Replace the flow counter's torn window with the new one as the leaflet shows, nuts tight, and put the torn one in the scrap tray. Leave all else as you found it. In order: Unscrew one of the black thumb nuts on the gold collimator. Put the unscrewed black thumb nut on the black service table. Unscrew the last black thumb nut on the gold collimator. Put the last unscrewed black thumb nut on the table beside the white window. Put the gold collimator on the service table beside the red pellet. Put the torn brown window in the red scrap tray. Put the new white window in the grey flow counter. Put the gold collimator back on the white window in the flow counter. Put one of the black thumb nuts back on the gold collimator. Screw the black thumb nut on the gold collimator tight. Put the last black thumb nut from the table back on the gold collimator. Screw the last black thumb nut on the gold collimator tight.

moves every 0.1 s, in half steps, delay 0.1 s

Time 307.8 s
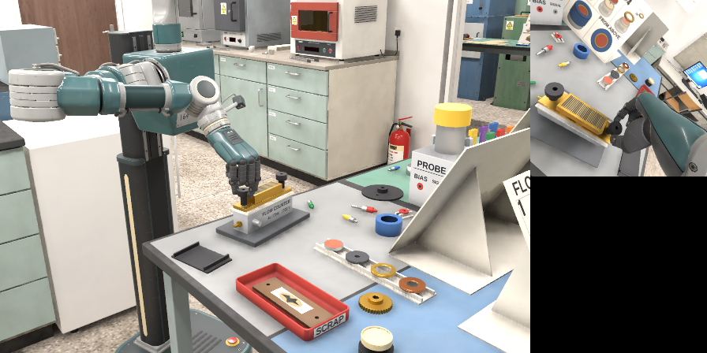C520 R483598516500600500576500435011t511527625i517563626m507545569r490541563l479540556e390539495

Rt502496499i498504500
Rt501495499i499505500
Rt497497500i503503500
Rt491500500i510500500
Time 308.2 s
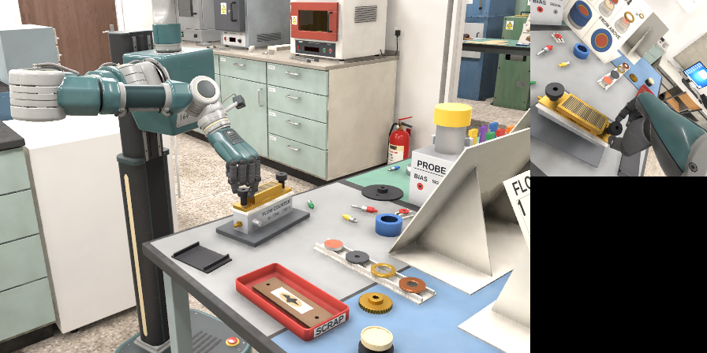C520 R483598516500600500576500435018t514523624i515567626m507545569r490541563l479540556e390539495

Rt486505500i514495500
Rt486508500i513493500
Rt493509500i507492500
Rt501510500i499491499
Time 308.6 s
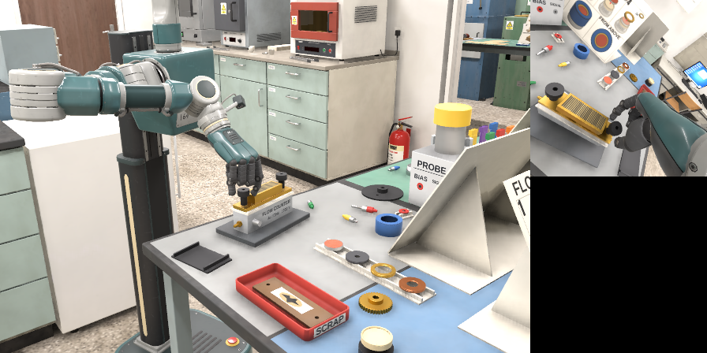C520 R483598516500600500576500435011t498527625i531562626m507545569r490541563l479540556e390539495

Rt508511500i495490498
Rt509510499i494490497
Rt509506500i495493498
Rt509505500i495494498
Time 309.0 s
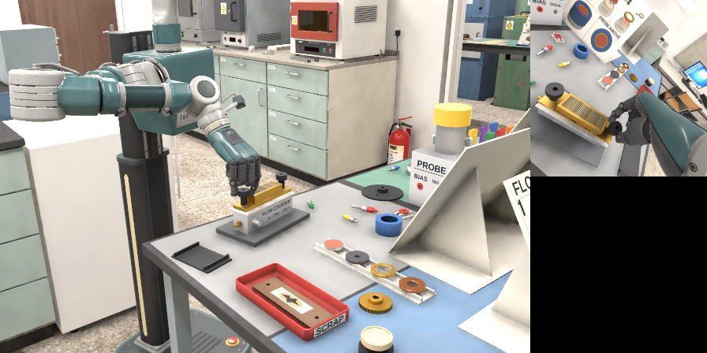C520 R483598516500600500576500435002t500534625i529557626m507545569r490541563l479540556e390539495

Rt510504499i494494497
Rt511505499i494494497
Rt511506498i493494497
Rt511507498i493493497
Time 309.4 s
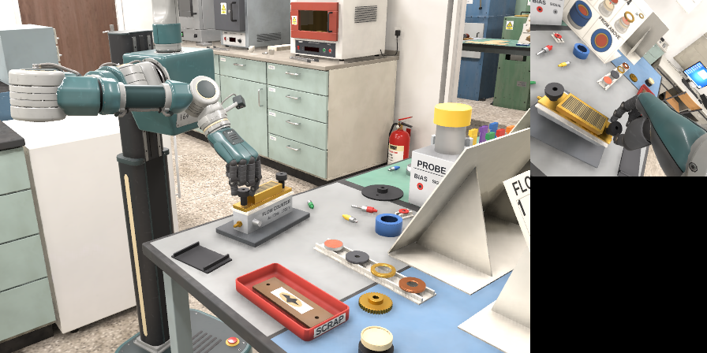C520 R483598516500600500576500435008t505530625i525560626m507545569r490541563l479540556e390539495

Rt511508497i494492497
Ri495491497
Rt507510497i498491497
Rt502498500i498503500
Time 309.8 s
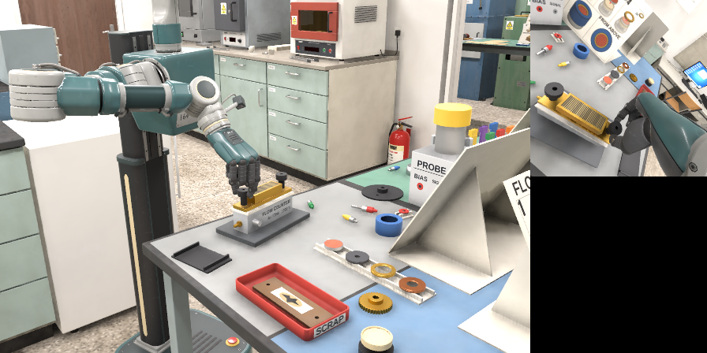C520 R483598516500600500576500435012t513527625i516563626m507545569r490541563l479540556e390539495

R500498504t501496500i500506500
Rt499496500i502505500
Rt493498500i507502500
Rt487503500i512497500
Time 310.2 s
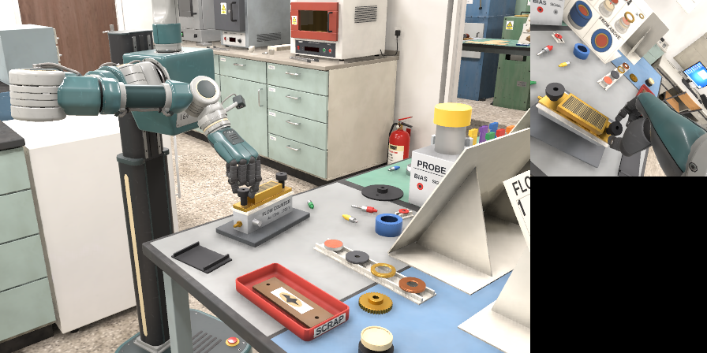C520 R483598516500600500576500435018t514523625i516568626m507545569r490541563l479540556e390539495

Rt485507500i514493500
Rt490509500i510492500
Rt498509500i502492499
Rt506510500i496490498
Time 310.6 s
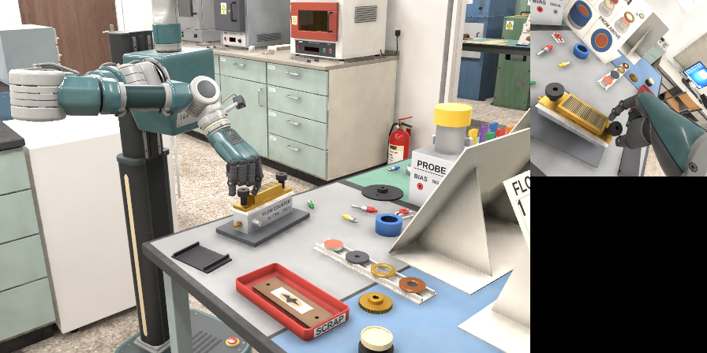C520 R483598516500600500576500435008t498529625i532561626m507545569r490541563l479540556e390539495

Rt508510499i493489497
Rt509506500i495493498
Rt509505500i495494498
Rt510505500i495494498
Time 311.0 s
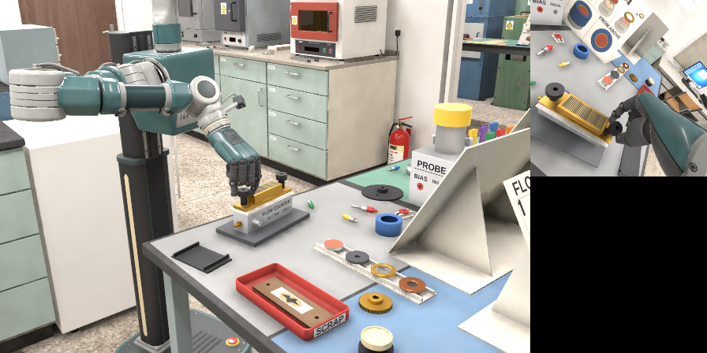C520 R483598516500600500576500435003t501533625i528557626m507545569r490541563l479540556e390539495

Rt510506499i494494498
Rt511506498i494494497
Rt512507498i494494497
Rt511508498i494493497
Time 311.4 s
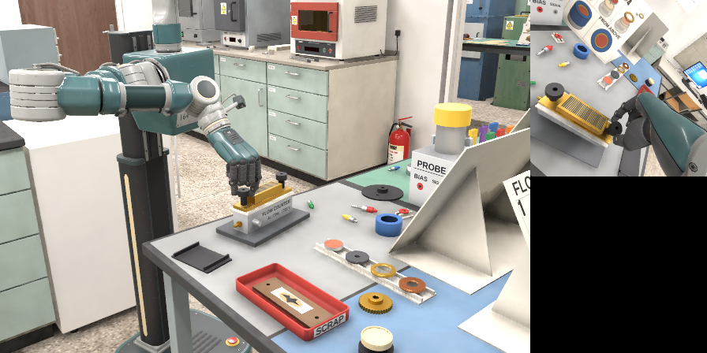C520 R483598516500600500576500435009t506529625i523561626m507545569r490541563l479540556e390539495

Rt510509497i495492497
Rt508510497
Rt503499500i497502500
Rt502496500i499505500
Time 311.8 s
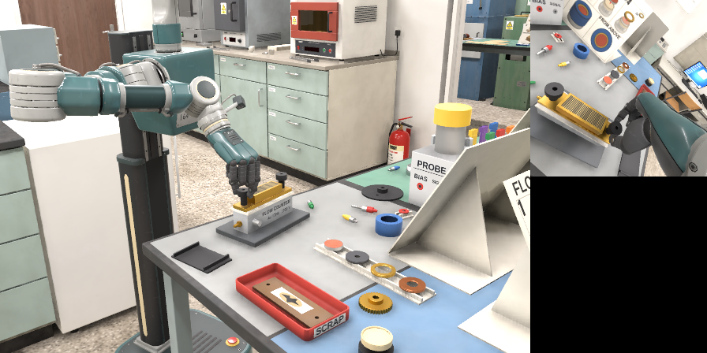C520 R483598516500600500576500435012t513527625i516563626m507545569r490541563l479540556e390539495

Rt501496500i500505500
Rt496498500i504503500
Rt489501500i510499500
Rt485506500i514495500
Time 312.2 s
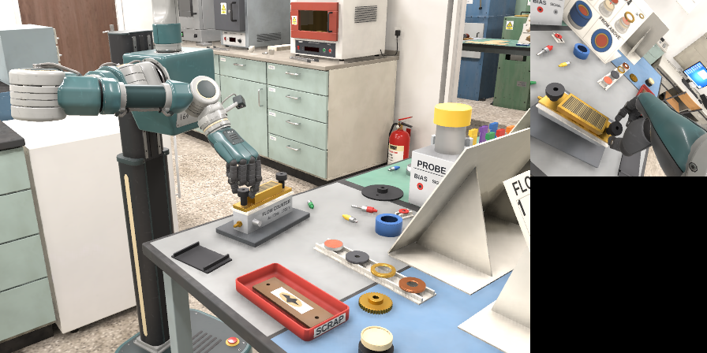C520 R483598516500600500576500435018t512523625i518568626m507545569r490541563l479540556e390539495

Rt487508500i513493500
R499500503t495509500i506492500
Rt503510499i498490498
Rt508511499i493489497
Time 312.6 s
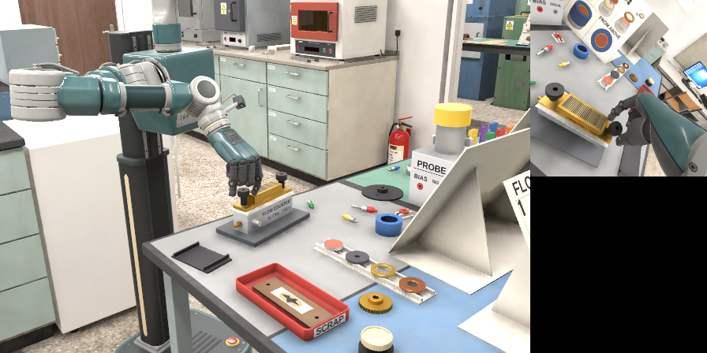C520 R483598516500600500576500435006t498531625i532560626m507545569r490541563l479540556e390539495

Rt509507500i494492498
Rt509505500i495494498
Rt509505500i495494498
Rt510505499i494494497
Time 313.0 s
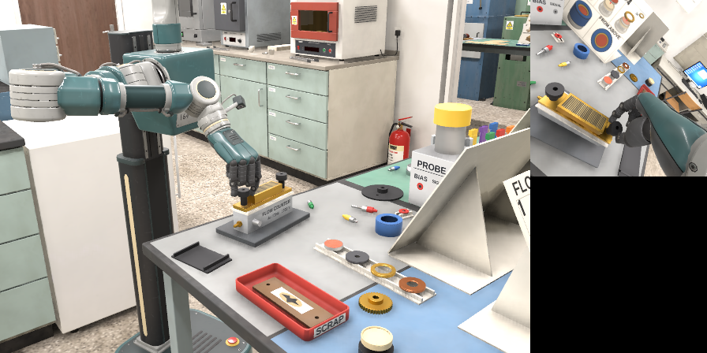C520 R483598516500600500576500435004t501532625i528558626m507545569r490541563l479540556e390539495

Rt511506498i494494497
Rt512506498i494494497
Rt511508498i494493497
Rt511509498i495492497
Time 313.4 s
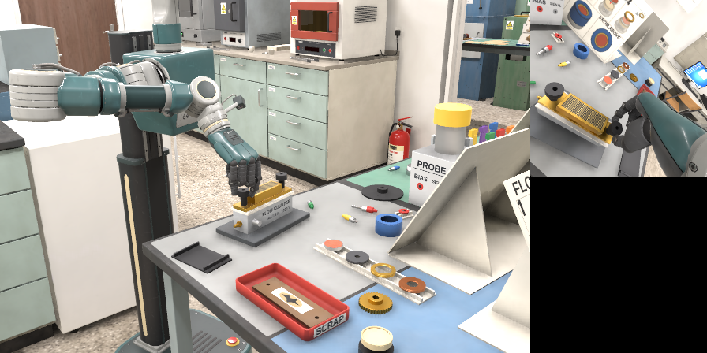C520 R483598516500600500576500435010t507528625i522562626m507545569r490541563l479540556e390539495

Ri496491498
Rt504500500i497501500
Rt502497500i498503500
Rt501495500i499505500
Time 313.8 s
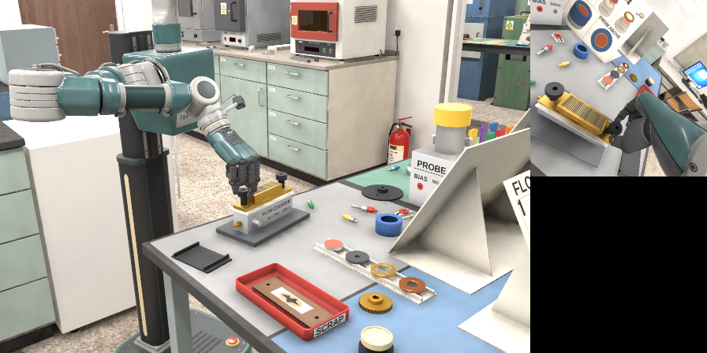C520 R483598516500600500576500435013t513526625i515564626m507545569r490541563l479540556e390539495

Rt499497500i502504500
Rt492500500i508501500
Rt486504500i513496500
Rt485508500i514493500
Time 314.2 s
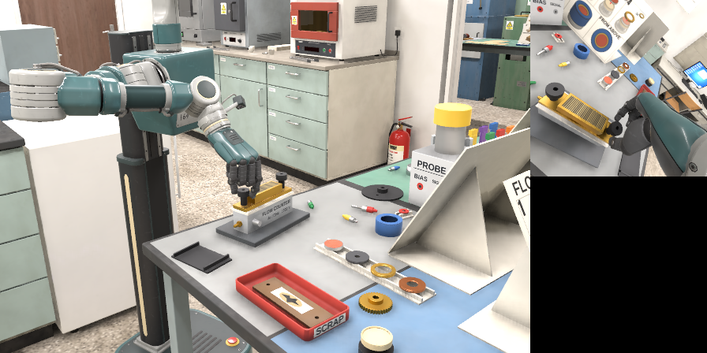C520 R483598516500600500576500435018t509523625i520568626m507545569r490541563l479540556e390539495

Rt491508499i508492499
Rt500509499i501491498
Rt507510500i495490498
Rt509510500i494490498
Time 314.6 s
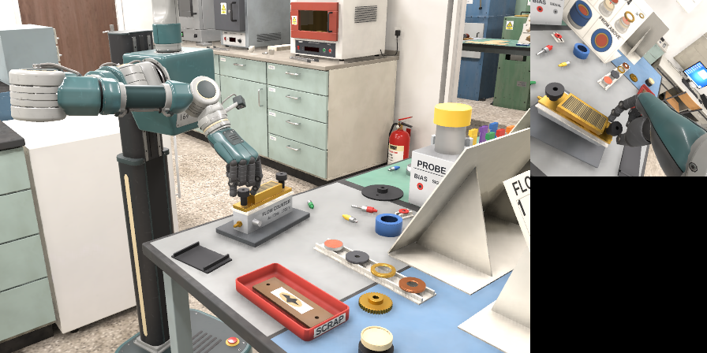C520 R483598516500600500576500435003t499533625i530558625m507545569r490541563l479540556e390539495

Rt509506500i495493498
Rt509505500i495494498
Rt510505499
Rt511505499i495494497
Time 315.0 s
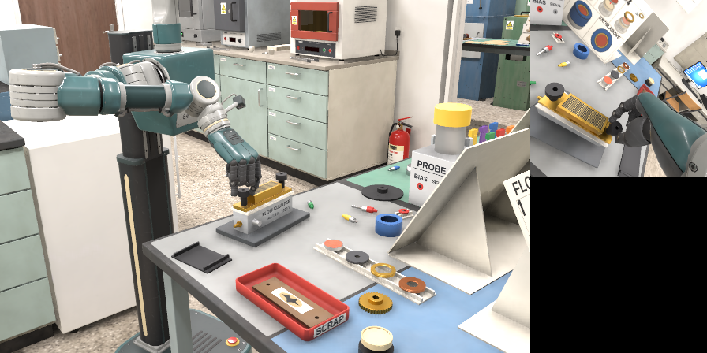C520 R483598516500600500576500435004t501532625i527558626m507545569r490541563l479540556e390539495

Rt512506498i494494497
Rt512507498i493494497
Rt512508498i493493497
Rt511509498i495492497
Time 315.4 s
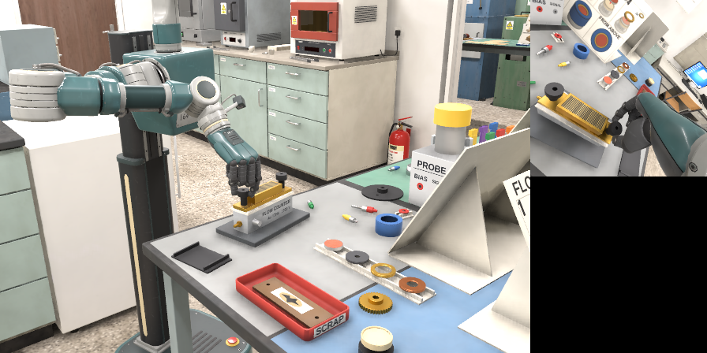C520 R483598516500600500576500435011t508528625i521562626m507545569r490541563l479540556e390539495

hold
Rt503499500i498502500
Rt501496500i499505500
Rt500496500i501505500
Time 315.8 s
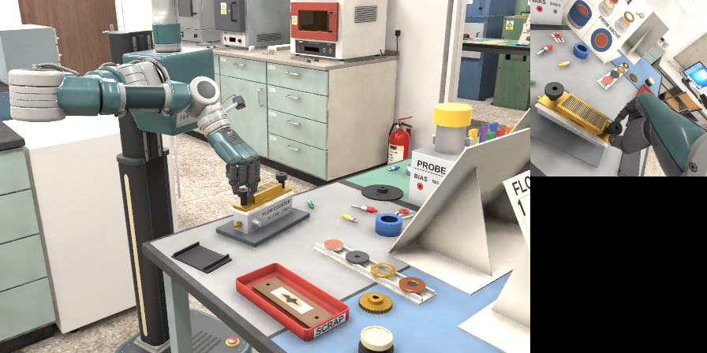C520 R483598516500600500576500435014t514526625i515565626m507545569r490541563l479540556e390539495

Rt495498500i506502500
Rt488502500i511498500
Rt485506500i514494500
Rt488508500i510492500
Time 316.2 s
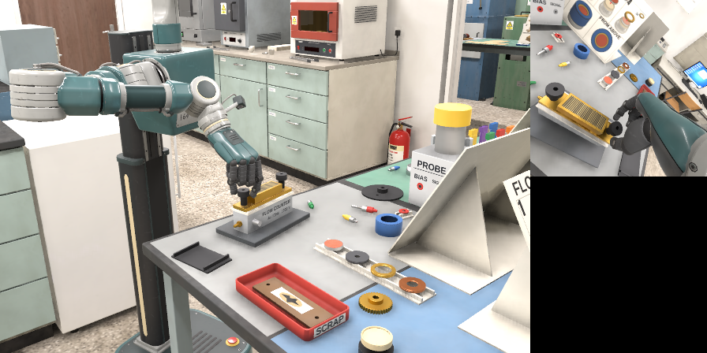C520 R483598516500600500576500435016t506524625i524567626m507545569r490541563l479540556e390539495

Rt497509499i504492499
Rt504510499i497490498
Rt508511499i494490497
Rt509506500i495493498
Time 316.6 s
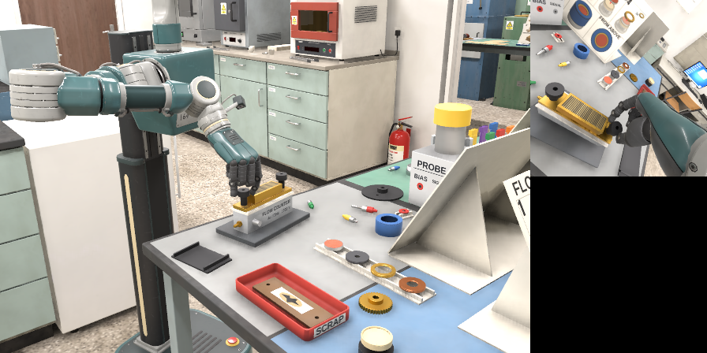C520 R483598516500600500576500435003t500533625i530557625m507545569r490541563l479540556e390539495

Ri495494498
Rt509505500i495494498
Rt510505499i494494498
Rt511506498i494495497
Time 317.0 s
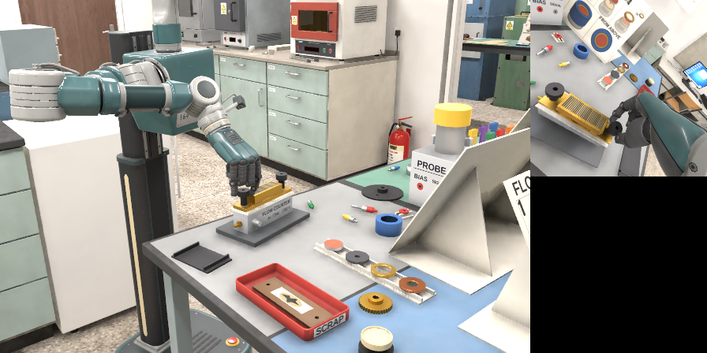C520 R483598516500600500576500435004t501532625i527558626m507545569r490541563l479540556e390539495

Rt512506498i494494497
Rt512508498i494493497
Rt511509498i494492498
Rt510510498
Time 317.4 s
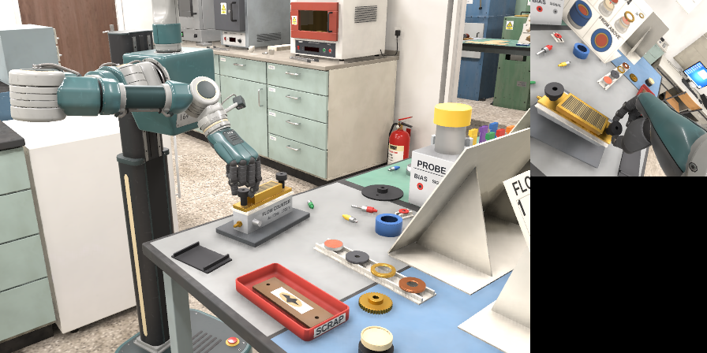C520 R483598516500600500576500435011t509527625i520563626m507545569r490541563l479540556e390539495

Rt504500500i497501500
Rt502497500i499504500
Rt501496500i500505500
Rt497497500i503503500
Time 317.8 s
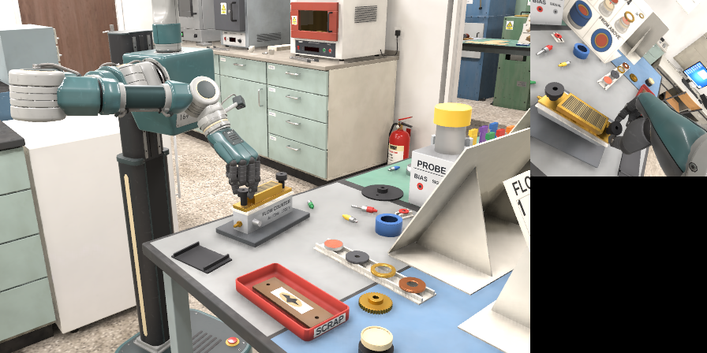C520 R483598516500600500576500435015t514525625i515566626m507545569r490541563l479540556e390539495

Rt490500500i509500500
Rt485505500i513495500
Rt486508499i513493499
Rt493509499i507492499
